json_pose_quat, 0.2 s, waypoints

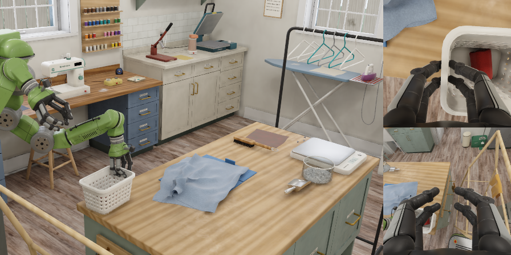R 456 138 1361, 73 24 -64, 20 -97 -14, 28, tips 19 -22 146, 18 22 147, -18 22 147, -18 -22 147. L 375 486 1001, 20 2 -98, 13 -99 0, 0, tips 18 9 145, 18 -5 145, -18 -5 146, -18 8 146. Camera 1706 -711 1924, -58 73 -36, 77 64 5
{"right": {"position": [0.456, 0.138, 1.361], "rotation": [0.105, -0.903, -0.062, -0.412], "gripper": 0.028, "thumb": [0.019, -0.022, 0.146], "index": [0.018, 0.022, 0.147], "middle": [-0.018, 0.022, 0.147], "ring": [-0.018, -0.022, 0.147]}, "left": {"position": [0.375, 0.486, 1.001], "rotation": [0.006, -0.993, -0.063, -0.103], "gripper": 0.000, "thumb": [0.018, 0.009, 0.145], "index": [0.018, -0.005, 0.145], "middle": [-0.018, -0.005, 0.146], "ring": [-0.018, 0.008, 0.146]}}

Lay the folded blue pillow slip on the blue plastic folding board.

{"right": {"position": [0.455, 0.137, 1.361]}, "left": {"position": [0.375, 0.489, 1.002], "rotation": [0.017, -0.986, -0.129, -0.103], "thumb": [0.018, -0.005, 0.138], "index": [0.018, 0.016, 0.133], "middle": [-0.018, 0.018, 0.133], "ring": [-0.018, -0.015, 0.134]}}
